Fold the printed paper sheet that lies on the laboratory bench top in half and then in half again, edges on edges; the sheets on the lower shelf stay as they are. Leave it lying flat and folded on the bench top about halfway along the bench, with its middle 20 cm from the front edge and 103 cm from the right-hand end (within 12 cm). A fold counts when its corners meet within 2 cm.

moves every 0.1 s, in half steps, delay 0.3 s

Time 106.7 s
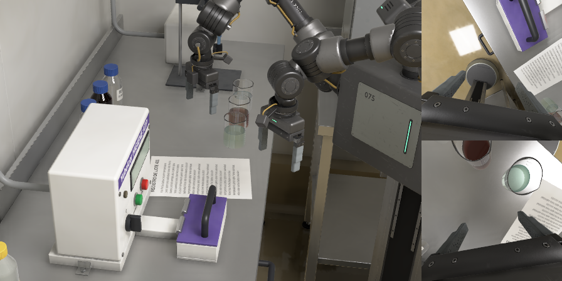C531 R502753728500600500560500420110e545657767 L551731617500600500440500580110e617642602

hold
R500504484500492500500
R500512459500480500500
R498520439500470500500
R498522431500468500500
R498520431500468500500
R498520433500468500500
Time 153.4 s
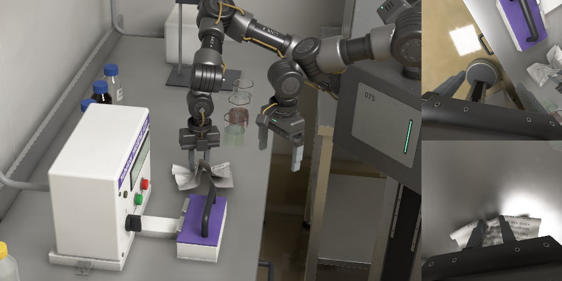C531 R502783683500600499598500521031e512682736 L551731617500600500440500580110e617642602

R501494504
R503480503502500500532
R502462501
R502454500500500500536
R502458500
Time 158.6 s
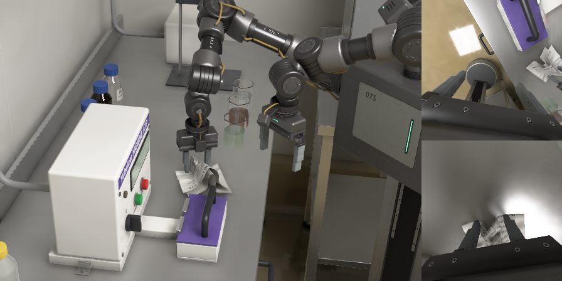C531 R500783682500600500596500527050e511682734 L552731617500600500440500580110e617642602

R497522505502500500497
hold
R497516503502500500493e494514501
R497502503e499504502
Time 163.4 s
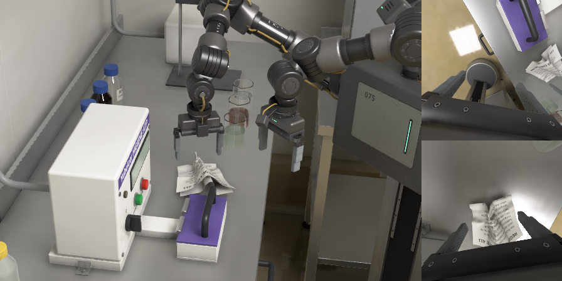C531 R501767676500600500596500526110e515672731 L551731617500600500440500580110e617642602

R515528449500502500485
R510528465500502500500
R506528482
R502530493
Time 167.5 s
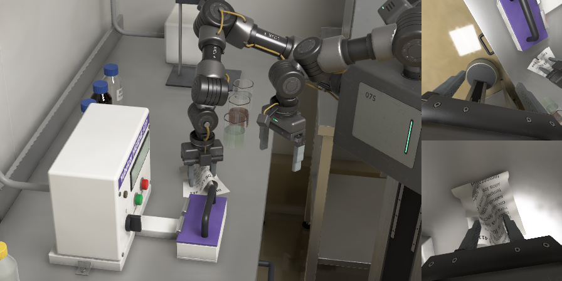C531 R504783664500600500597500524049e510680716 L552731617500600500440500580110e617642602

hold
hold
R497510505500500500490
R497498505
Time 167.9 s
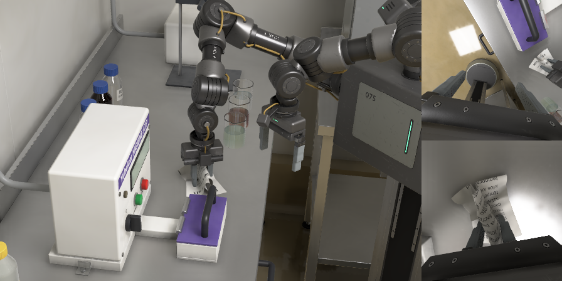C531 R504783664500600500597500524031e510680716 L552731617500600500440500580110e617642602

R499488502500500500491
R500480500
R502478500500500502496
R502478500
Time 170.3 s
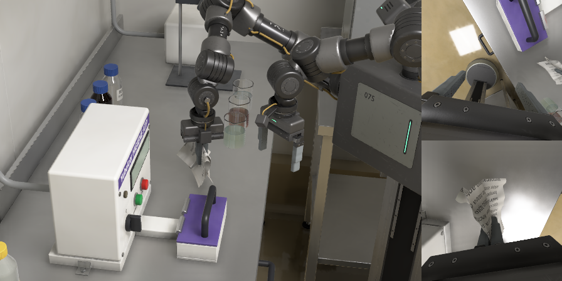C531 R503765664500600500597500524002e515669720 L551731617500600500440500580110e617642602

R501502496491466521500
R501500496491466521500
R501498494489466521500
R501500494489466521500e498512533
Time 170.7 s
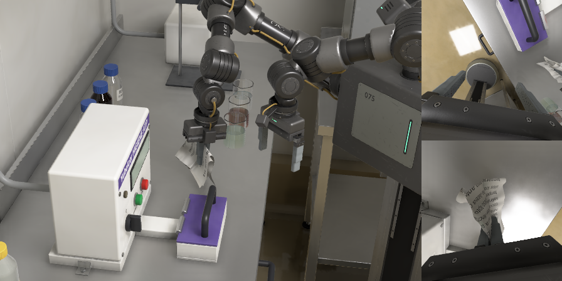C531 R504765663491600496592509538002e516668721 L551731617500600500440500580110e617642602

R502502493486466520500
R501502496486466518500
R501500496483466516500
R501500496483466516500
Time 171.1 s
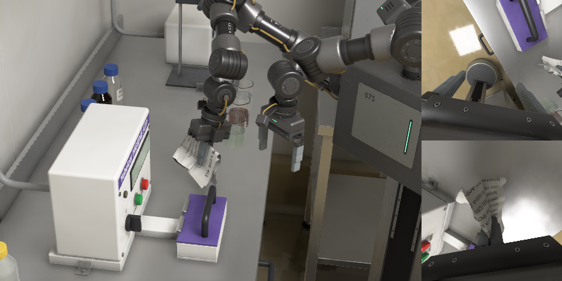C531 R504765662479597485578526557002e516668726 L551731617500600500440500580110e617642602

R501500494483466516500
R501500494481466515500
R501500494480466513500
R501500496480466511500
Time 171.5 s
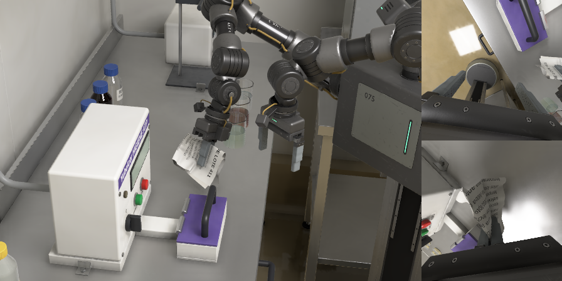C531 R504765661474591469559541570002e516673736 L551731617500600500440500580110e617642602

R501500496480466509500
R501500494478466509500
R501500494478466509500
R501502494477466508500e518550557
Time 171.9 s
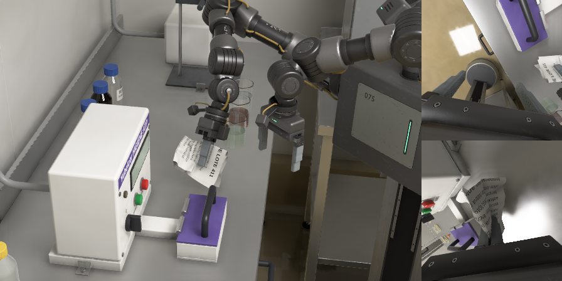C531 R504765660476584451537555575002e516683750 L551731617500600500440500580110e617642602

R501500494477466506500
R501498494476466504500
R501500496476466502500e513530530
R500512502482472502500
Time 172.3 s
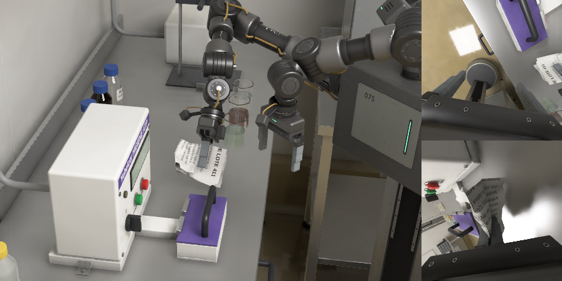C531 R504765659485574434516568572002e519694763 L551731617500600500440500580110e617642602

R501532512490486502500e505512511
R503542522e505512511
R501536531e511516520
R500526535500500500500e516522525
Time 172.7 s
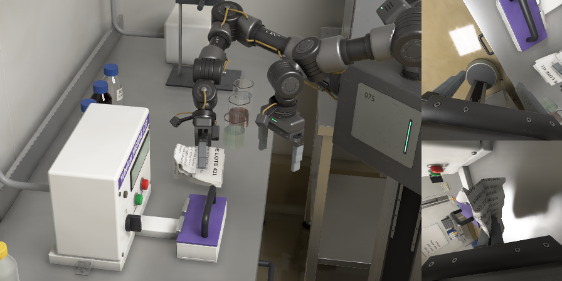C531 R504767659499564423501577564002e521700769 L551731617500600500440500580110e617642602

R501522537e522530530
R501520539504500499500
R501520539510500500500
R501516529510500500500
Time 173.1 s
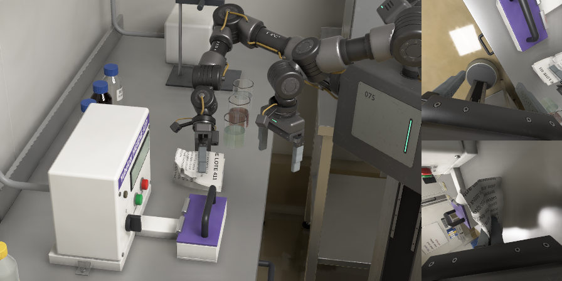C531 R504773664499563422501578563002e524704773 L551731617500600500440500580110e617642602

R501508514
hold
hold
hold
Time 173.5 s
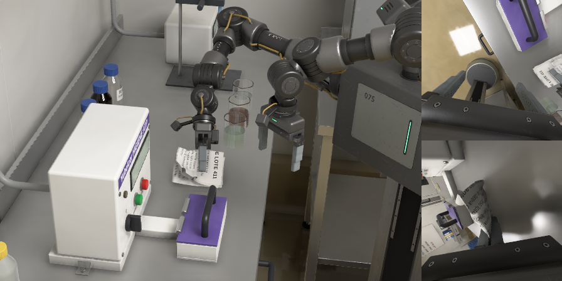C531 R504777671499566425501575566002e527708778 L551731617500600500440500580110e617642602

R500496502510500500522
R499492504520500499540
R499488502529500499540
R500488502531500501540
R501488504533500500536
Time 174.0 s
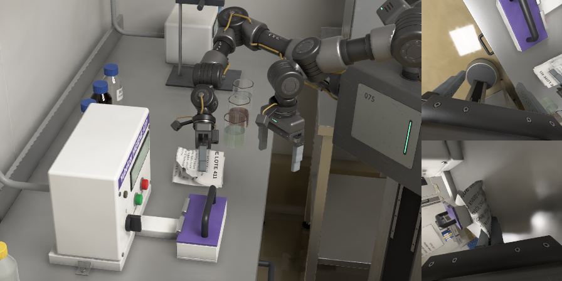C531 R504777672499568427501573568002e527707777 L551731617500600500440500580110e617642602

R501488506537500499535
R501488506539500499500
R501484506539500499511e481420414
R500474508537500499500e491424420
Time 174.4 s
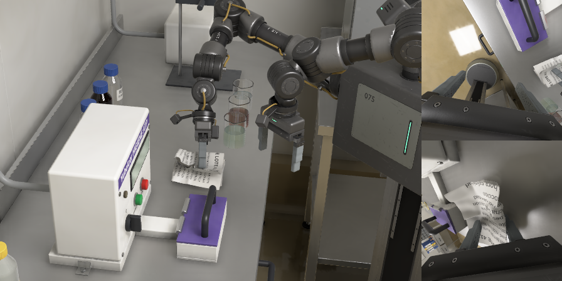C531 R504775673499582443501557582054e523695768 L551731617500600500440500580110e617642602

R501462512537500499500e499430426
R502454516533500500500e509432434
R503448520533498500496e516432437
R502448524535498500500e517436434
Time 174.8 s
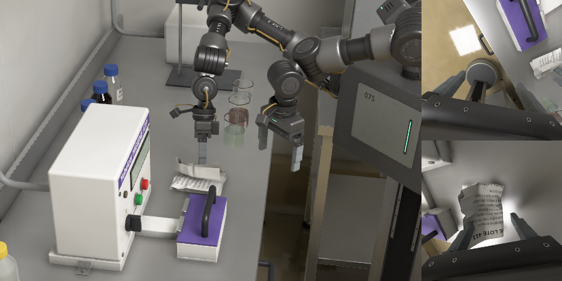C531 R504772674500594466502534594080e519678752 L551731617500600500440500580110e617642602

R500454525537500499500e514450437
R499470515524500498500
hold
R500498502502500500500
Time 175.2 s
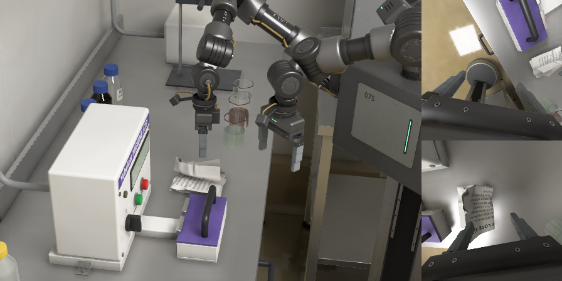C531 R504762678500599489501511599077e522665740 L551731617500600500440500580110e617642602

R501500504
R500500502
hold
hold
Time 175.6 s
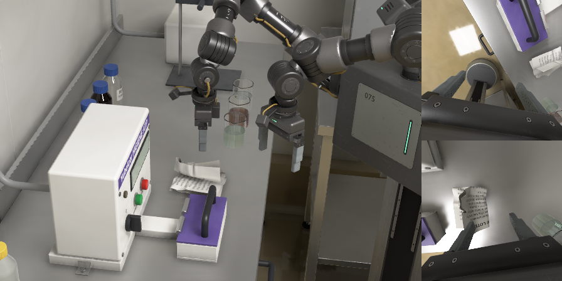C531 R504758680500600500501500600076e523661734 L551731617500600500440500580110e617642602

hold
hold
R491510498486506501487
R482522494473512500474
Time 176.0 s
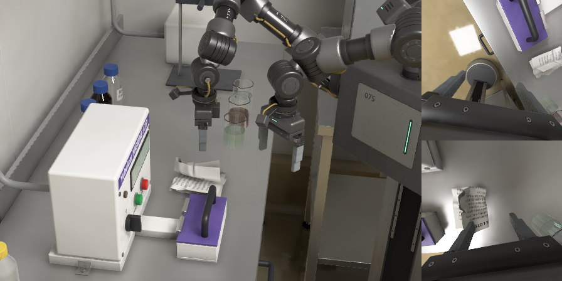C531 R504758680500600500501500600076e523661734 L551731617500600500440500580110e617642602

R474528496466516502500
R473528498464516503468
R474528496464514504500
R476526493465514506484
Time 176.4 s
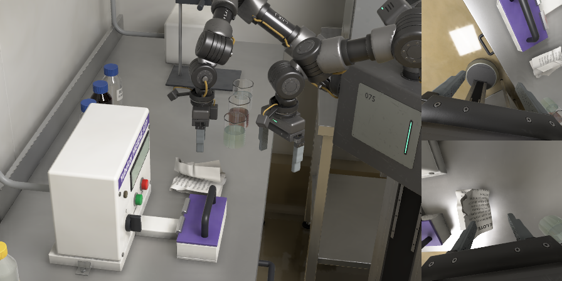C531 R503760680500600492505508600069e522665740 L551731617500600500440500580110e617642602

R478526493466514506500
R478528495466514506496
R482532492475512506500
R485536489484508504500
